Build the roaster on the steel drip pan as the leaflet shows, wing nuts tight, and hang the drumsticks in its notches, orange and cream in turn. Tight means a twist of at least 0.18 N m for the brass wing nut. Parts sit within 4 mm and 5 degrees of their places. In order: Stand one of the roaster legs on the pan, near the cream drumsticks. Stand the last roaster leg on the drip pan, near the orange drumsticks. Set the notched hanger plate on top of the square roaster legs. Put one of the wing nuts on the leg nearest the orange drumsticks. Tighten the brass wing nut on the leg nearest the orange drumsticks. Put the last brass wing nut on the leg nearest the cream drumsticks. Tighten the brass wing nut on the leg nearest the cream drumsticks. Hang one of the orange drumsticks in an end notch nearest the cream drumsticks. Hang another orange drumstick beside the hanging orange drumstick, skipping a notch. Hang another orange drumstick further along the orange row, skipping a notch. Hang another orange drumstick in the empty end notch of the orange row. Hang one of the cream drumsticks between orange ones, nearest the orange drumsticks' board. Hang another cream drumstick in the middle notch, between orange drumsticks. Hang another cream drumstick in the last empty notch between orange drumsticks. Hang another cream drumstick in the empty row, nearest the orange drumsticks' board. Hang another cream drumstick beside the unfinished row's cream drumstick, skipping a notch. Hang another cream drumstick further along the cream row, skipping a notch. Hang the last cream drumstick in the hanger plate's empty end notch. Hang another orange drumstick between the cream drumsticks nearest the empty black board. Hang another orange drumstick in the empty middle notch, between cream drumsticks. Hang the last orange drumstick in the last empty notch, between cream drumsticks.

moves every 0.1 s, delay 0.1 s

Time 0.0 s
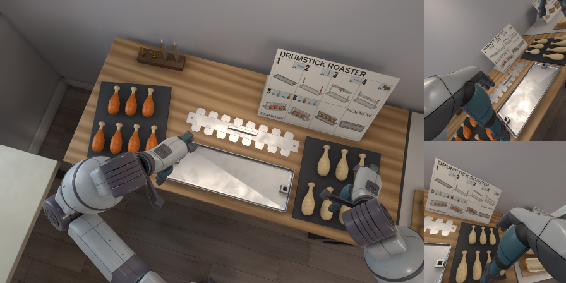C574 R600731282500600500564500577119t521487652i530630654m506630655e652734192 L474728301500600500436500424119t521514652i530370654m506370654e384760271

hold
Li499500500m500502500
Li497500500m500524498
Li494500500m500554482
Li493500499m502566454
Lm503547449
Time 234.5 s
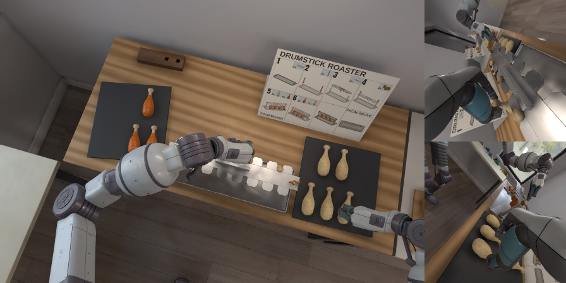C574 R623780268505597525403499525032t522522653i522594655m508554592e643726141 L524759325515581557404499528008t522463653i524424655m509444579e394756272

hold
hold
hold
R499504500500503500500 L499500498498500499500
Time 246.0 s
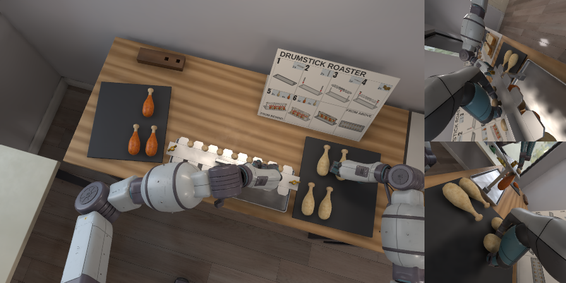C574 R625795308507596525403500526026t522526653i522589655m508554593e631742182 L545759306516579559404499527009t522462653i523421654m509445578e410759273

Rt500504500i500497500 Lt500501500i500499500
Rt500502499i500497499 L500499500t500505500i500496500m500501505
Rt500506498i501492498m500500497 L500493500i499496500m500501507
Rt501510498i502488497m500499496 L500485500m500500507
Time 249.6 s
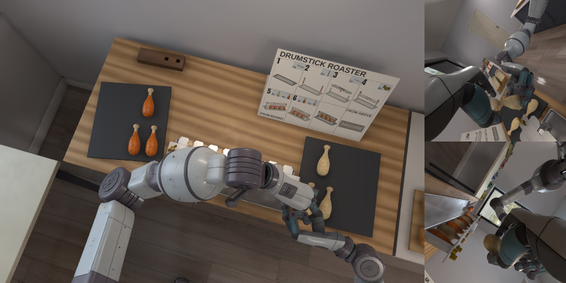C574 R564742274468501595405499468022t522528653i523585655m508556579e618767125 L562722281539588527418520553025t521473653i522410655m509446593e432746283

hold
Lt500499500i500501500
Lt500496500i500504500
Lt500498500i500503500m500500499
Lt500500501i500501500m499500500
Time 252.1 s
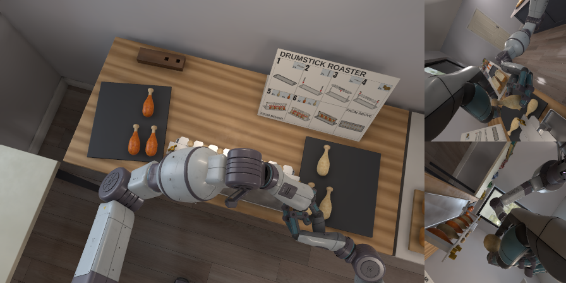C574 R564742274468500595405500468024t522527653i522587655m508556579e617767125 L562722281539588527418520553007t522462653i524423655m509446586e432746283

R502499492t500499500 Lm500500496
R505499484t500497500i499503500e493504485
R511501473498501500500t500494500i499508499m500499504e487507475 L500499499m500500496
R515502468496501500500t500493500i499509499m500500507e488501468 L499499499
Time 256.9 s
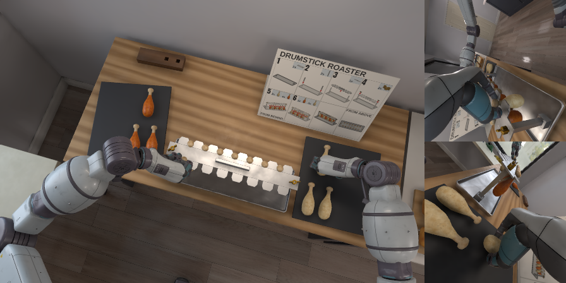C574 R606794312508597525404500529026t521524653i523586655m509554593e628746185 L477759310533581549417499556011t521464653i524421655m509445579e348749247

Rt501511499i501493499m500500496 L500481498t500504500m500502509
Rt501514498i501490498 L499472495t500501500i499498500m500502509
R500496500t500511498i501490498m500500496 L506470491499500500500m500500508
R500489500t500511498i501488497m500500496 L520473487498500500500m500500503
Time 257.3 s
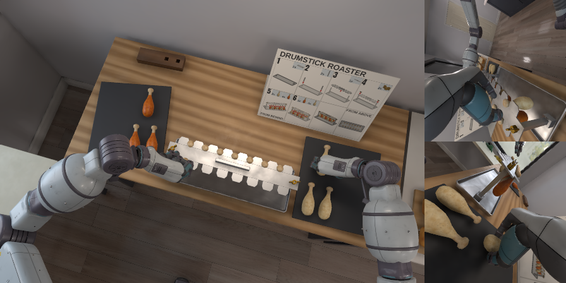C574 R607794312508597524404500529022t522528653i523585655m509554590e628746185 L477750309532581549417499556017t521469653i523415655m509447588e349746249

R499478498502499500500m500500496 L534477485497501499500t500501500m500499502
R496467493506497500500t501511498m500500496 L543480485496501499500m500499502
R492465486511495500500m500500496 L545480484495500499500i500499500
R489471479515494499500 L544480484495500499500t500501500m500499502
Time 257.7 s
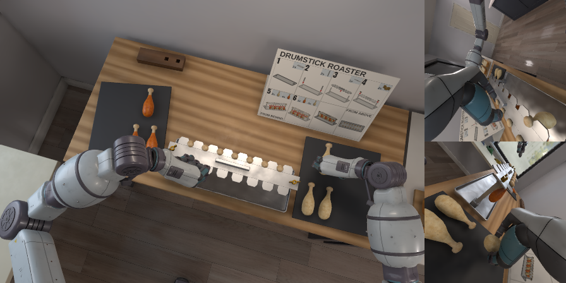C574 R605783311507595531403499526021t521528653i523585654m509554585e630743182 L492740302534583545417503556018t521469653i523415655m509447591e360747259

R485478476516493500500m500500496e512496458 L544481484496501498500t500501500i500499500
R484480477517492500500e511495459 L547480484496501498500t500501500
R485481479517492500500 L548481484496500498500t500502500i499499500
R486482479517492500500m500501498 L547483484496501499500
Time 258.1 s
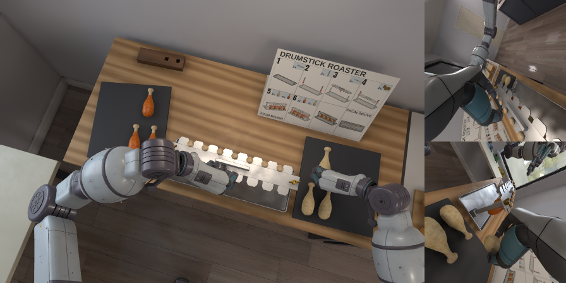C574 R599773302504584553401496515021t522528653i523585654m509555580e635741165 L512732295535585539418508556020t521470653i523413655m509446593e379747271

R487481478517492500500 L545482484496501498500i499498500
R486481477518492500500 L544480484496500498500i500499500
R486482476518492500500 L545480485496500498500t501501500i500499500
R487482477517492500500 L546477486496501498500t500501500i500499500
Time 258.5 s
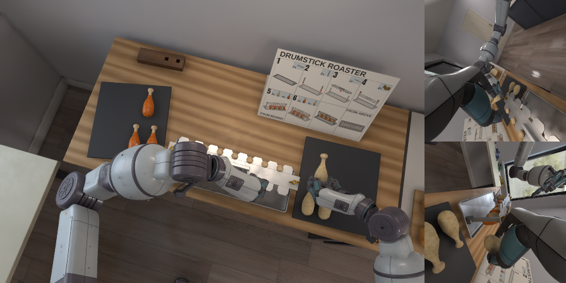C574 R592764293498568573400494502022t522528653i523585654m509556579e638739149 L532724288537587533418513556022t521472653i522412655m509446593e400746280

R487484479517492500500 L546478486496501498500t500502500i500498500
R485486480517492500500 L546480486496500498500
R484487481517492500500e493509471 L542490488496500499500
R483487482517492501500 L534505495
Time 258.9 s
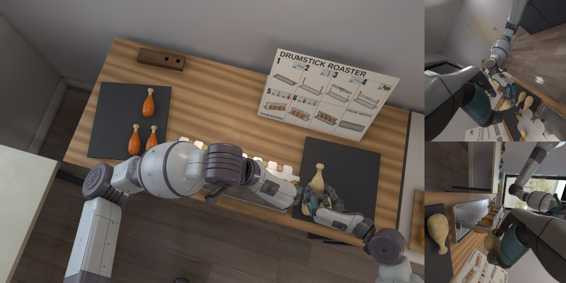C574 R585756284489547587401496490022t522528653i523585654m509556579e637739134 L552715282539588527419519556025t521473653i522410655m509446593e421741286

R481488483517492501500 L524516502499500499500
R479491485517492502500 L513519505
R476493488517492503500 L505513504
R473497491517493504500e468546495 L501506502
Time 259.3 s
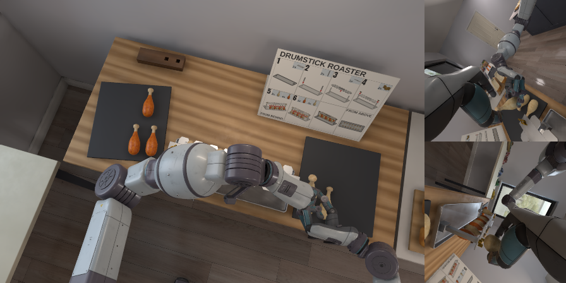C574 R577750277478524595403498477022t522528653i523585654m509556579e630749125 L561721282539588525419520555025t521474653i522410655m509446593e430742285

R472495495516493504500e471540501
R475488499513494503500e478531508 L500500500
R482483502508496502500e488517511
R491482504e499503511
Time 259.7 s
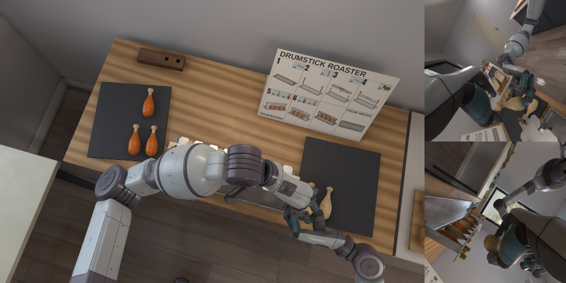C574 R565746275468502595405500468022t522528653i523585654m509556579e618766125 L561722282539588526419520555025t521474653i522410655m509446593e430743284

R498485503501499500500e504497508
R500494501e503498503 L500501500
hold
R500499500
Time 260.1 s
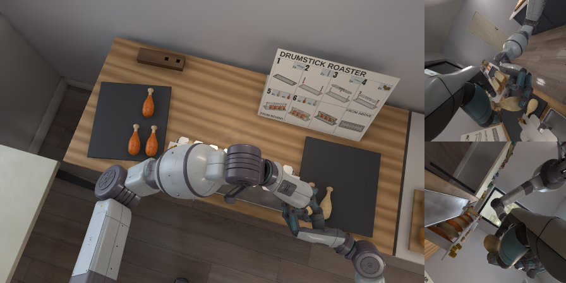C574 R564741276467501594406500467022t522528653i523585654m509556579e619767128 L561722282539588526419520555025t521474653i522410655m509446593e430743284

hold
hold
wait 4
Rt500512498 L500498504
L501496507
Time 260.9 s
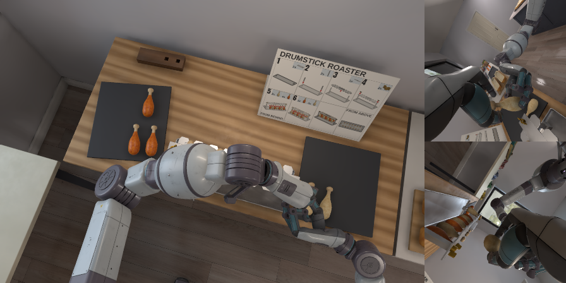C574 R564741276467500594406500467022t522528653i523585654m509556579e619767128 L561722282540588526419520555025t521474653i522410655m509446593e430743284

L501496505
hold
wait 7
L499500500t500496500i500504500
Lt500497500i500502500
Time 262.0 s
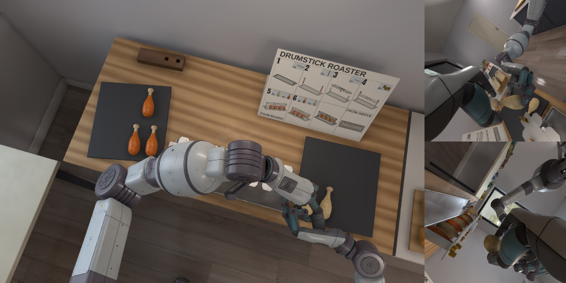C574 R564741276467500594406500467022t521528653i523585654m509556579e619767128 L562721284540588526419520555025t521474653i522410655m509446593e430742285

Lt500494499i500506499m500500498
L500501500t500498500i500503500m499500500
L501501500t500496500i500505500m500500501
hold
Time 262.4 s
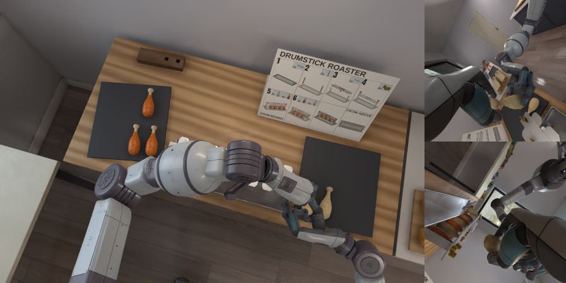C574 R564741276467500594406500467022t521528653i523585654m509556579e619767128 L561721284540588526419520555018t521469653i523415654m509446592e430742285

L500500500t500496500i501505500
Lt500496500i501505500
Li501505500
Lt500496500i500505500
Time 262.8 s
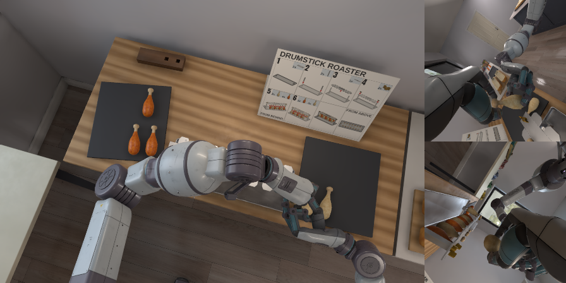C574 R564741276467500594406500467022t521528653i523585654m509556579e619767128 L562721284539588526419520555011t522465653i523420655m509446593e430742285

Lt500496500i500502500
Lt500497499i500503499m500500499
Rt500509498i502491498 Lt500493498i501508498m500500496
Rt500503500i501497500 Lt501490497i502512497
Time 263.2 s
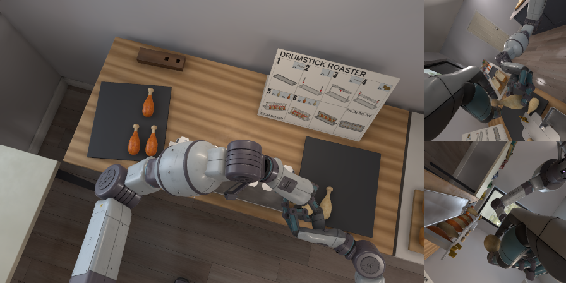C574 R564741276467500594406500467022t521528653i523585654m509556579e619767128 L562721284540588526419520555008t521463653i523422655m509446593e430742285

R500501499t500499500i500501500 Li502511497m500500496
Lt501488497i502511497m500500496
R501500498t500499500i499501500 Lm500500496
R503500492 Lm500500496
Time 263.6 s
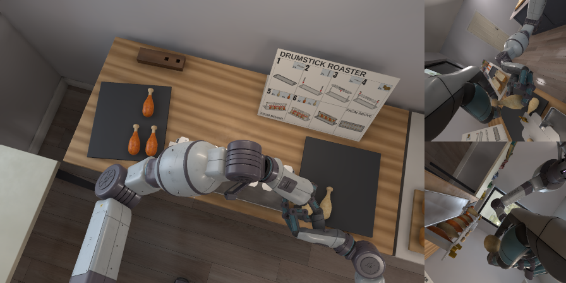C574 R564741276467500594406500467025t521526653i523586655m509556579e619767128 L562721284539588526419520555007t522462653i524424655m509445587e430742285

R507500484t500497500i499503500e491507485 Lm500500496
R513502472498501500500t500494500i499507500m500499504e485508473
R518504465495502500500t501500500i500502500m500500507 L499500499m500500496
R520509476490505500500t501499500i500503500m500500507 L494502499501500500500
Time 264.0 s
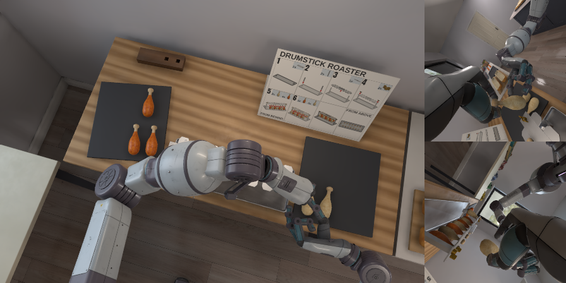C574 R568742267468503595405499468031t521522653i522591655m509555581e615769121 L562721285540588526419520555007t521462653i524424655m509445582e430743285

R519515494485507500500m500500508 L487507500502500500500
R519517505483508499500t500496500i500505500m500500507e525465492 L475513501503500500500m500499498e476511495
R520517506483509499500t500499500i500501500m500499505e527460494 L464518502504500501500e465513492
R519516504483509499500t500498500i500502500m500500503 L457520500505500501500e457513490
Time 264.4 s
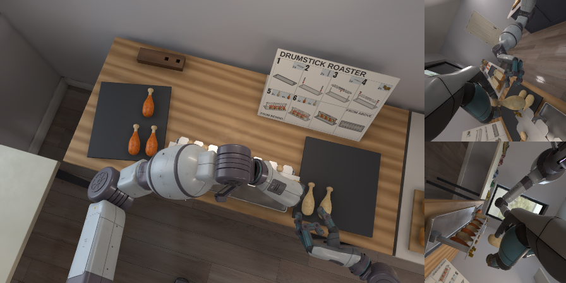C574 R578749264478523595402494479033t521521653i522594655m509555591e620758112 L554725284539587529419518556007t521462653i524424655m509445579e424745283

R519514502483509499500 L454519499506500501500e453511488
R519516503483509499500 L453522499506500502500
R519516506483508499500t500501500 L453523500505500502500
R519517508483508499500t500501500 L453522502505500502500
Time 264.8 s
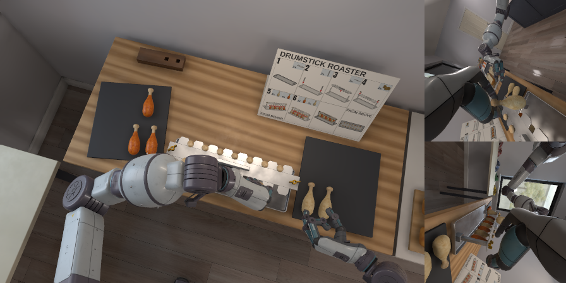C574 R586757266491547588401491494034t521521653i522595655m509555593e631740111 L534734284538585537419511557008t521462653i524424655m509444579e403751278

R519517509483509499500 L453522503505500502500
R518516508483509499500i500499500 L454522501505500502500
R519516506482509499500e513473521 L457522501505500502500
R521517505482509499500e507492521 L462524501505500502500
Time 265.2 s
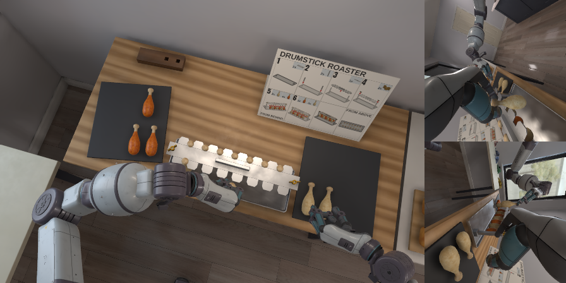C574 R595765269502568573401493509033t522521653i522595655m509555593e640722119 L513744286536582544419505558008t521462653i524424655m509444579e380753268

R522518507483508499500t500501500i500499500 L468524502504500501500
R520522507484508499500 L475525505504500501500
R517525507485508499500 L481523509503500501500
R510525504490505499500 L490518513
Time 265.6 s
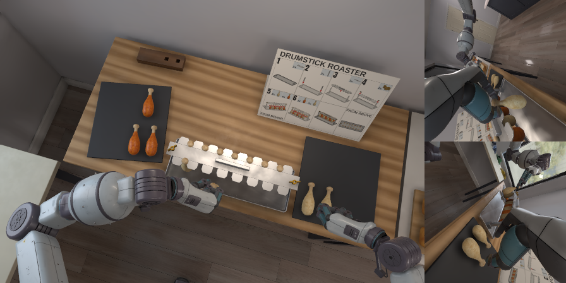C574 R604775271510584554403497522032t522522653i522594655m509555593e642723128 L500754287535579550419500558008t521462653i524424655m509444579e363753257

R503520501 L498510514
R501512499 L502504508
L502501502501500500500
hold
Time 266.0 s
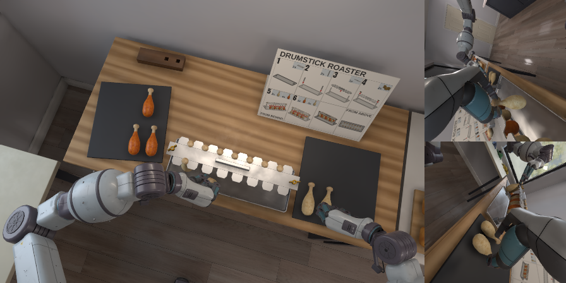C574 R606782271512587548403500525032t522522653i522594655m509555593e641728131 L499759292535579550419500558008t521462653i524424655m509444579e360753255

Lt502488497
R499500500
hold
R499504500500501500500 L501500503
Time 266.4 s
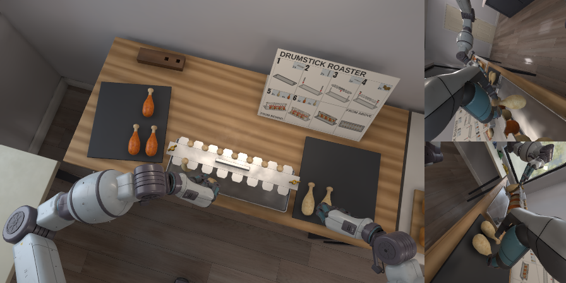C574 R606782271512587548403500525032t522522653i522594655m509555593e641728131 L499759292535579550419499558007t522462653i524424655m509444579e360753255

R496510500500503500500 L503499509
R495517501500505500500 L505500516
R495524501500505499500 L506503521
R497525501500503499500 L506503520
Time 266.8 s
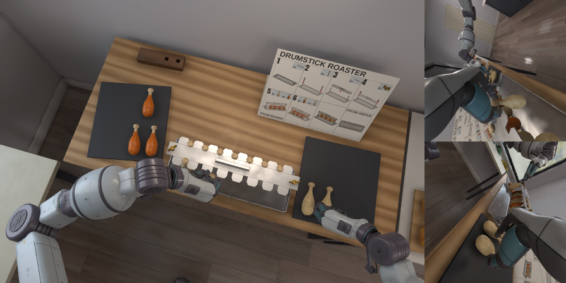C574 R605787271515587547405500530032t522522653i522594655m509555593e640730131 L501759297535579550419499558007t522462653i524424655m509444579e362754256

R500520501 L505502515
R501513501t500503500i500497500 L503503511t501494499i500505499
R500507500t500505500i500495500 L501503506t499500500i501500500
Ri501495500 Lt500501500i500499500
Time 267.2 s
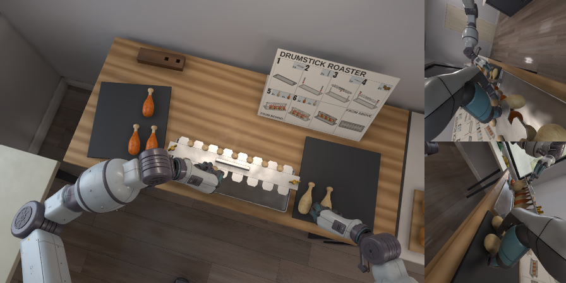C574 R604795271516587547405500532029t522523653i522591655m509555593e639734131 L502759302536579550419500558008t522463653i524423655m509444579e366754258

Rt500504500i501495500 L500503501
Rt500504500i501495500 L500503501500500501500t500500499i500499500
Rt499499500i500495500 Lt500501500i500498500
Rt500502500i500498500 L501498501t500505500i500494500m500500501
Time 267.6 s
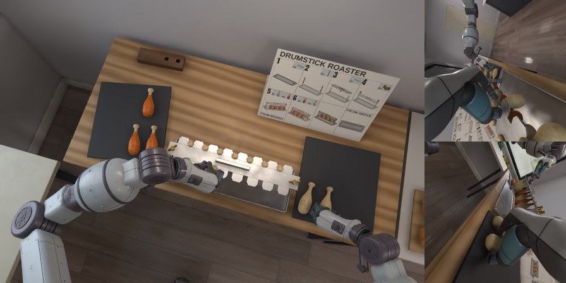C574 R604795271516587547405500532023t522527654i523586655m509555593e639734131 L502759303535579550419500558011t522464653i523422655m509444579e366754259

Rt500507499i500495499m500500498 L501490500t500506500i499492500m500500502
Rt501513498i501491498m500499496 L502480499t500504500m500502509
Rt501513497i501490497 L502472496t500501500i499498500m500501510
R500496500t501514497i502488497m500500496 L509467496498500500500i500499500m500501509
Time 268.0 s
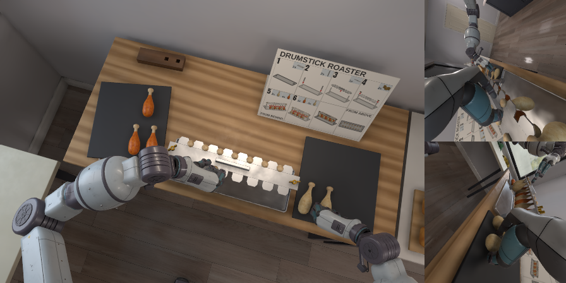C574 R604795271516587547405501532021t522528653i523585655m509554590e639734131 L503754303535579550419499558019t521470653i523415655m509446584e367752261

R500488500m500500496 L521463500495500501500m500500503
R496477500502500500500i502487498m500500496 L533461505493500502500t500501500i500499500m500500503
R489466500506499499500t500512498m500500496 L541462508491500502500m500500503
R481463499511498498500e507473488 L542463510491500502500t500503500i499498500
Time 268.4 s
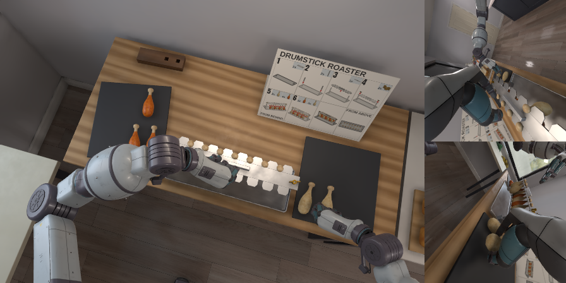C574 R603788272517585549405500532021t522529653i523586655m509554585e640731131 L513738303534583544419502558019t521470653i523414655m509446591e379747271

R473464498515498496500m500500496e506471485 L540463511491500501500t500502500
R468467497518497495500 L539463511491500501500t500503500i499498500
R466471496519496495500m500501497 L540464511491500501500i500498500
R467472498519496496500 L539474512492500501500t500502500
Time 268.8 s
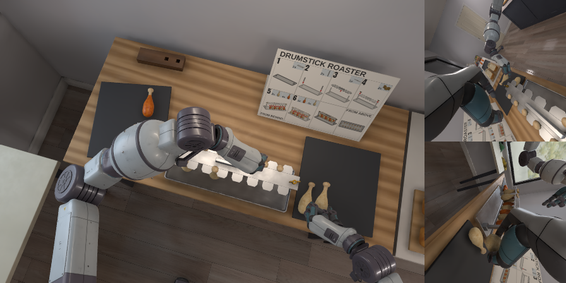C574 R591772271520571567404500528021t521528653i523585655m509554581e642720125 L531722307532590531419509558023t521472653i522412655m509446593e402737284

R469470499519496496500 L534490513494500501500
R470471501519496496500 L524505511497500501500
R469474504519496496500 L513513507
R469478507519497496500 L504512504
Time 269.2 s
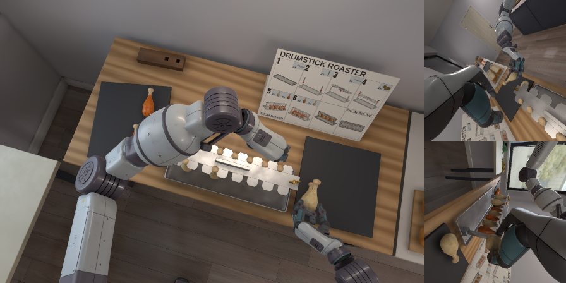C574 R578759272520549585403499523021t521528653i523585655m509555580e642717121 L544719312530593523419512557025t521474653i522410655m509446593e419731289

R469482511519497496500 L500506501
R469486516519497496500e475565508
R469491523519497497500e472565517
R469496528520497497500e472558524
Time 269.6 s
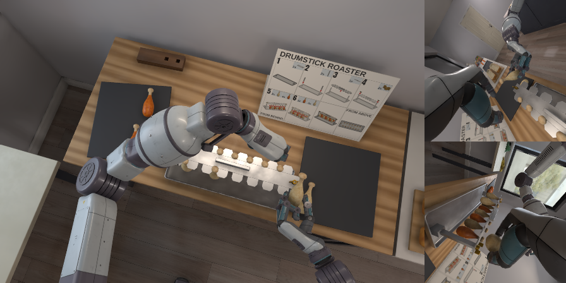C574 R565751279518522596402499519021t521528653i523585655m509555579e634741122 L544721312530592524419512557025t521474653i522410655m509446593e420733289

R469501532520497497500e475547529
R470505533519496497500e478538532
R470505532519496497500t502513497m500501499e482530534 L500500500
R474500530517497497500e487520536
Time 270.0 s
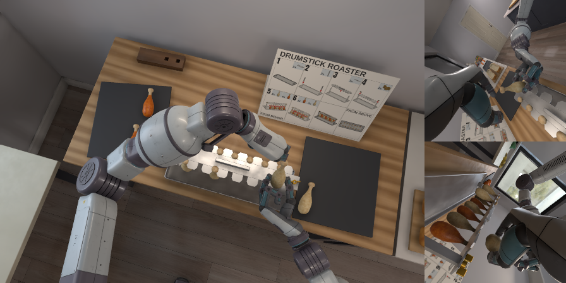C574 R551750293514493599401499514022t521528653i523585655m509555579e622763134 L544721312530592524419512557025t521474653i522410655m509446593e420733289

R479492529514497498500
R487485523509498499500
R495484513
R500486504
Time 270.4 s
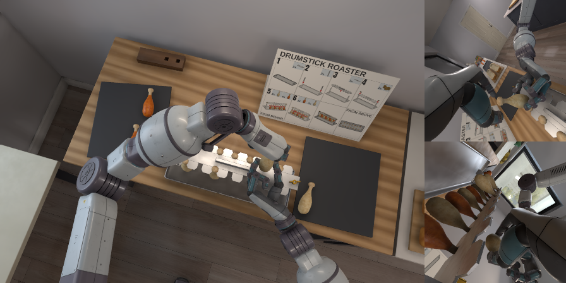C574 R543745304511475596401499511022t522529653i523585655m509556579e618770149 L544722312530592524419512557025t521474653i522410655m509446593e420733289

R501492500
hold
hold
hold
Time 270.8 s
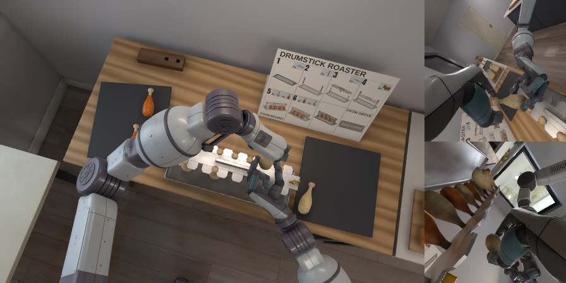C574 R543742304510475596401500510022t522529653i523585655m509556579e618770151 L544721312530592524419512557025t521474653i522410655m509446593e420733289

hold
hold
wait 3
L499500498t500497500i500503500
L499499496
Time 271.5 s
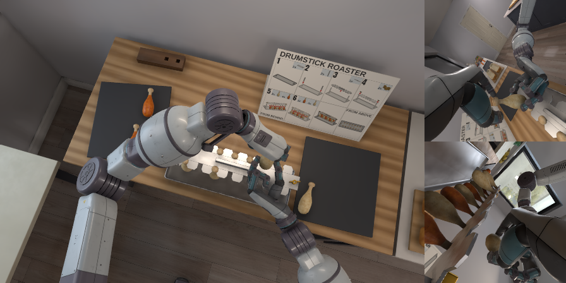C574 R543742304510475596401500510022t522529653i523585655m509556579e618770151 L544721312530592524419512557025t521474653i522411655m509446593e420733289

L499499496t501494499i501506499m500500498
L500500498t500498500i500502500m500499500
Lt500497500i500504500
Lt500498501
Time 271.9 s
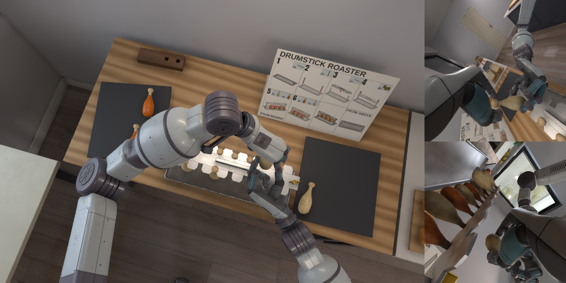C574 R543742304510475596401500510022t522529653i523585655m509556579e618770151 L544721311530592524419512557018t522469653i523415655m509446592e419733289

Lt500497500i501505500
Lt500496500i501504500
Lt500495500i501504500
Li500504500
